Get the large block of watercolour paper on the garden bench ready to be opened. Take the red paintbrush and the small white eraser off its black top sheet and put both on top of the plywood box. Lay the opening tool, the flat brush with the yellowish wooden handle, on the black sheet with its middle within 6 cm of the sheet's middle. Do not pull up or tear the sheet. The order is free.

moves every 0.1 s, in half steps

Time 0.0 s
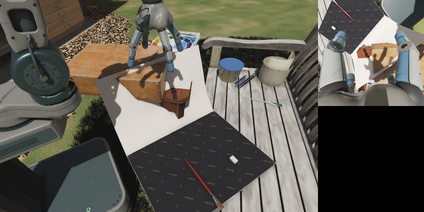C544 R491571385500600500453500588160t500407658i593500658m500593658r407500658e432487348

hold
Ri503500499r497500499
Ri511500495r489500495
Ri518500490r482500490
Ri521500487r479500487
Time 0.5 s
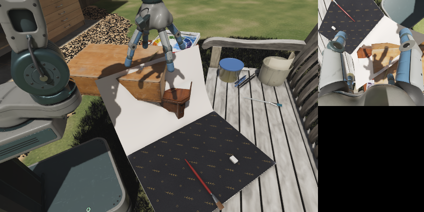C544 R491571385500600500453500588160t500407658i606500651m500593658r394500651e432487348

hold
Ri512500491r488500491
Ri509500493r491500493
Ri507500494r493500494
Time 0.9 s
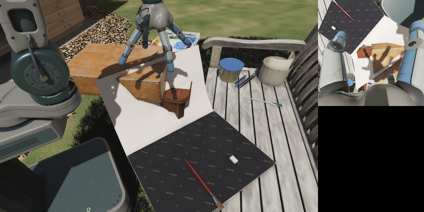C544 R491571385500600500453500588160t500407658i622500640m500593658r378500640e432487348

Rt500501500m500499500
R506500488500504500500t500512500m500488500
R515502471500512500500
R524504457500518500500t500511499m500489499
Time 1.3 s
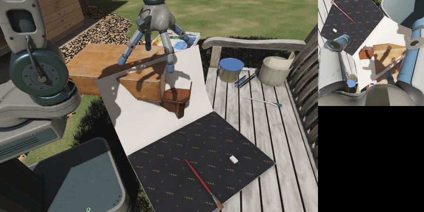C544 R493572381500600500458500591145t500418658i624500638m500583658r376500638e432487348

R528506451500522500500t500511499m500490499
R530508447500524500500t500512500m500489500
R532510443500524500500t500512500m500488500
R534512439500526500500t500513500m500488500
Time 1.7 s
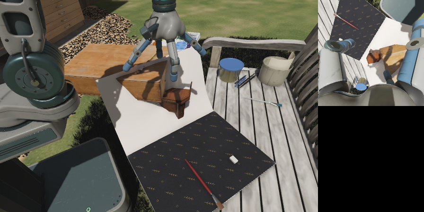C544 R500573370500600500474499596118t500433657i624500638m500570658r376500638e435488345

R536516437500528500500t500512500m500488500
R539522433500530498500t500512500m500488500
R541528431498530498500t500512500m500488500
R541534431498532500500t500512499m500488500
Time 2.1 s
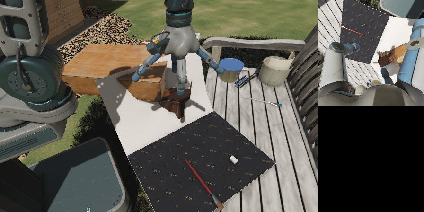C544 R508578356500600500495500600087t500449657i624500638m500555658r376500638e441489342

R539538431500532500500t500512490m500488499
R537542431500534498500t500512481m500488490
R535546431500534498500t500513473m500488481
R534554437500534500500t500511480m500487472
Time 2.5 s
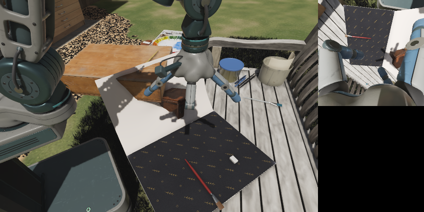C544 R516588342500600501520500598054t500466633i624500638m500539645r376500638e449493337

R534560437500536500500t500510490m500489479
R532566441498536498500t500509497m500489487
R530572447498536498500t500506499m500490495
R528576453500536498500t500505500m500493499
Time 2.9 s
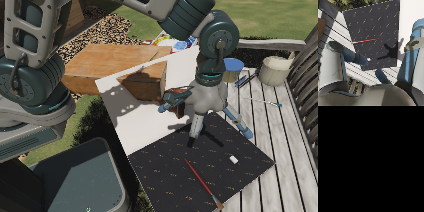C544 R522602330499600500545500589031t500476627i624500638m500526628r376500638e460499333

R524580457500536498500m500495500
R521580461498534498500t500501499i499500501m500498499r501500501
R519582467498534500500t500504497i496500504m500495496r504500504
R517582471500534500500t500501500i500500501m500498500r500500501
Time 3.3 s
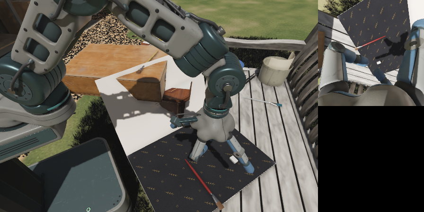C544 R527619322499600500566501575022t500480626i622500640m500521626r378500640e470508329

R515582475500534498500t500499501i501500499r499500499
R513582480500534498500
R511582486498532498500
R506582488498528498500
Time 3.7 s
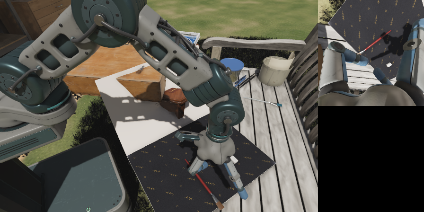C544 R530637318499600500582501557024t500478627i624500638m500521627r376500638e478520326

R504580490500524498500
R504576492500516498500
R504570494
R502566496
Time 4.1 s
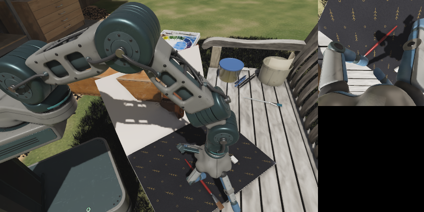C544 R530652316500600500587500549024t500478627i624500638m500521628r376500638e483532325

R502562496
R502556498
R502552500
R502536502
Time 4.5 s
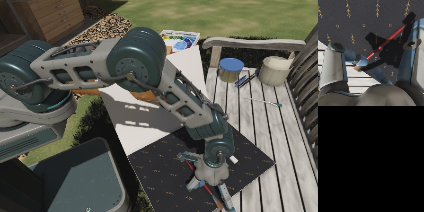C544 R531664316500600500587500550024t500478627i624500638m500521628r376500638e486542324

R502516502
R500502500
hold
hold
Rt500500501m500501501
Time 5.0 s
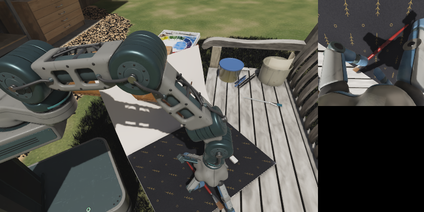C544 R531665316500600500587500550024t500478627i624500638m500521628r376500638e486544324

Rt500492512m500509512
Rt500472527m500531528
Rt500448529m500557529
Rt500441516m500557518
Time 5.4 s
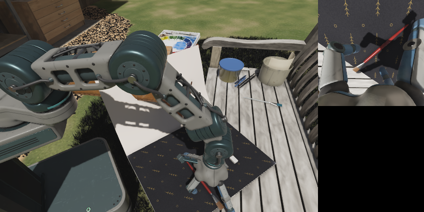C544 R531665316500600500587500550105t500437659i624500638m500561658r376500638e486544324

Rt500460503
Rm500523498
Rt500493498
Rm500505498
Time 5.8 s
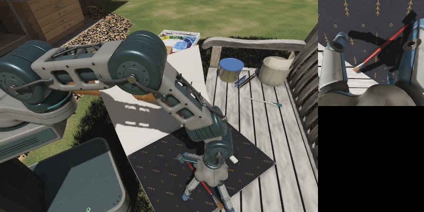C544 R531665316500600500587500550160t500408658i624500638m500593658r376500638e486544324

Rt500506499m500494499
R498500504t500512500m500488500
R498500508t500511500m500489500
R496498510t500511500m500489500
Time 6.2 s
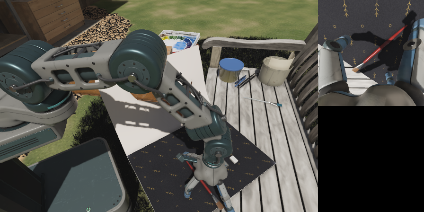C544 R531665317500600500587500550143t500419658i624500638m500581658r376500638e486544324

R496498510t500511500m500490500
R496498508t500511500m500490500
R498500508t500511500m500490500
R496500508t500511500m500490500
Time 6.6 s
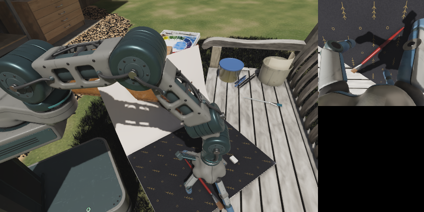C544 R530665319500600500587500550116t500434658i624500638m500569658r376500638e486543326

R496500508t500511500m500490500
Rt500511500m500490500
Rt500512500m500490500
R500500500t500512500m500489500
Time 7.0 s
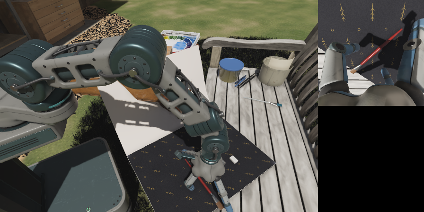C544 R529665320500600500587500550090t500449658i624500638m500558658r376500638e486542326

Rt500512499m500489499
Rt500513499m500488499
Rt500512500m500488500
Rt500511500m500488500
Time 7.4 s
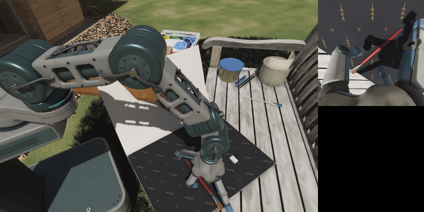C544 R529665320500600500587500550060t500464657i624500638m500543658r376500638e486542326

Rt500511500m500488500
Rt500512500m500487500
Rt500510500m500488500
Rt500505500m500488500
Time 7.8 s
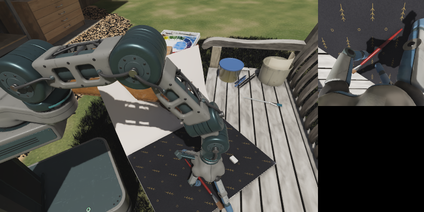C544 R529665320500600500587500550032t500478657i624500638m500529658r376500638e486542326

Rt500503499m500495498
Rt500512495i498500502m500483493r502500502
Rt500503499i499500500m500495498r501500500
R500504500t500508496i498500502m500486494r502500502
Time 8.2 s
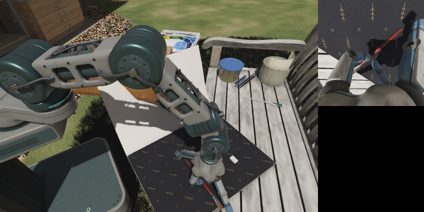C544 R529665320500600500587500550013t500485655i623500639m500517654r377500639e486542326

R500508500t500494503i501500499m500504504r499500499
R500510500t500501500i500500499m500499500r500500499
R500510500t500494503i502500498m500507504r498500498
R500508500i501500499r499500499
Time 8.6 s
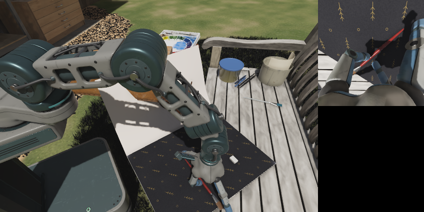C544 R529667319500600500587500550017t500482656i624500638m500518656r376500638e486544326

R500508500
R500506500
R500504500
R500504500
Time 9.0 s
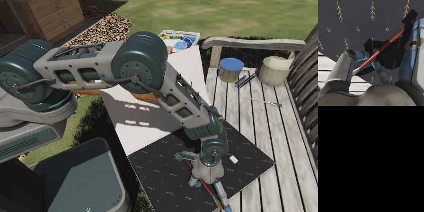C544 R529668319500600500587500550021t500480657i624500638m500521657r376500638e487545326

R500504500
R500506500
hold
R498504500
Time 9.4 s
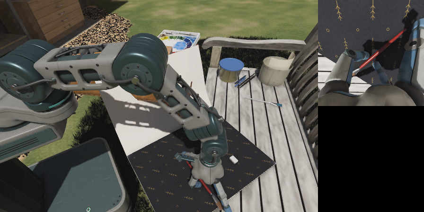C544 R529669319500600500587500550021t500480657i624500638m500521657r376500638e487546326

R500500500
hold
hold
Rt500499501
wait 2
Rt500505500m500496500
hold
Rt500506500
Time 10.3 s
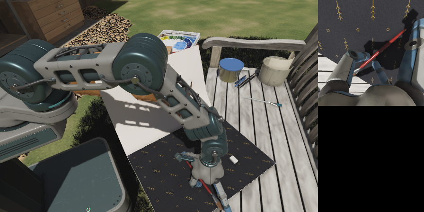C544 R529669319500600500587500550014t500484658i624500638m500518657r376500638e487546326

Rt500505500m500496501
Rt500505500m500496501
Rt500506499m500495500
Rt500507499m500494499
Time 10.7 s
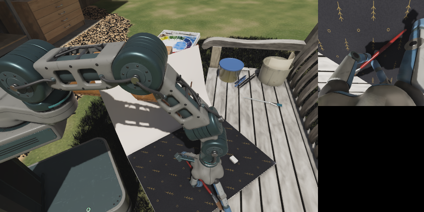C544 R529669319500600500587500549006t500488659i624500638m500513658r376500638e487546326

Rt500502499m500494500
Rt500504498m500498499
Rt500508496i498500502m500493496r502500502
Rt500510496i493500506m500492495r507500506
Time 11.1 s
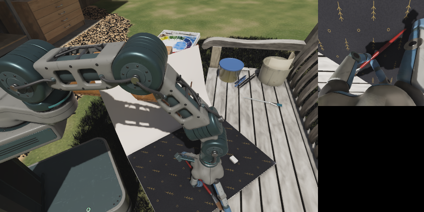C544 R529669319500600500587500549001t500489658i623500639m500510657r377500639e487546326

hold
Ri493500506r507500505
Ri493500505r507500505
Ri493500505r507500505
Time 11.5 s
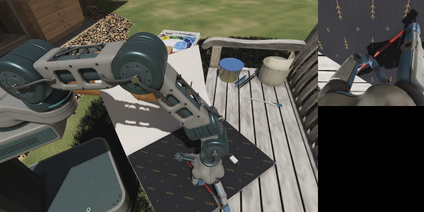C544 R530668319500600500587500550000t500495656i614500646m500506655r386500646e487546326

Ri496500503r507500504
Ri495500503r506500504
Rt500502499r505500503
hold
Rt500501499i500500501m500498499r501500501
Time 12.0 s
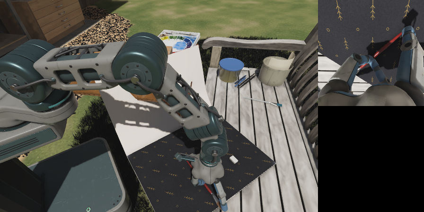C544 R529668319500600500587500550000t500495656i608500650m500506655r393500651e487546326

R498502500t500501500i502500499m500499500r498500499
R498498500t500498500i502500499m500502500
R500494502502500502500t500496500i501500499m500504500
R500490504504500502500t500488500i504500497m500511501r496500497
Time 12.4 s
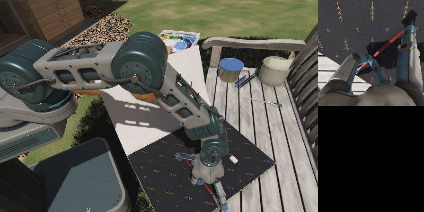C544 R529668320500600501587500550000t500492656i611500649m500509655r391500650e487545326

R500486504504500502500t500481501i508500494m500521502r490500493
R498488504504500502500t500481501i509500493r489500492
R500492504504500502500t500488501i509500493r491500493
R498496502504502502500m500505501r493500494
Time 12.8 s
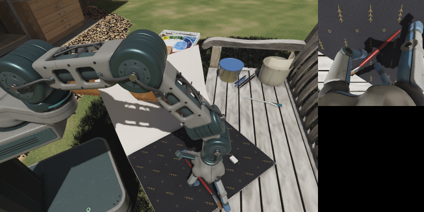C544 R529665321498600504587500550037t500472657i620500642m500528657r380500642e486544325

Ri505500496r495500496
hold
Rm500501500
hold
Rt500499500m500501500
Rt500492503m500508503
